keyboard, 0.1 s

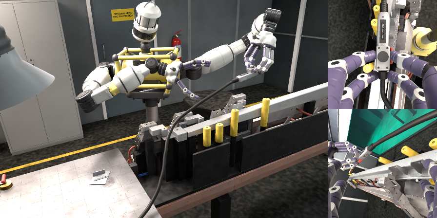R 215 501 1590, 93 28 -23, -35 84 -42, 202, tips 29 -117 235, 29 117 235, -29 117 234, -29 -116 235. L 560 452 1618, -30 92 -24, -54 4 84, 27, tips 29 27 234, 29 -26 234, -29 -21 233, -29 24 233. Camera 938, -2 40 92, 100 5 0

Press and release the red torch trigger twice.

R> d5 f1 s1 L> a19 r9 s5 q1 x15 index 0 1 -1
